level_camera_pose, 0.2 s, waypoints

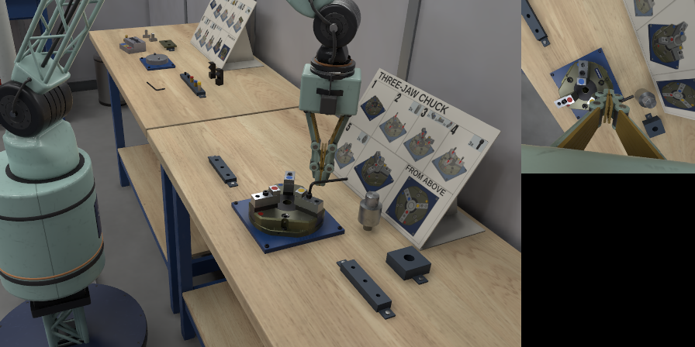R 153 591 1034, -1 100 -2, 99 1 -16, 0. Base. Camera 717, 1 50 87, 100 -3 0
R538648508499600498599501484000 B500500500

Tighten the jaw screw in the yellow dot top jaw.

R542648497500600500599500485000
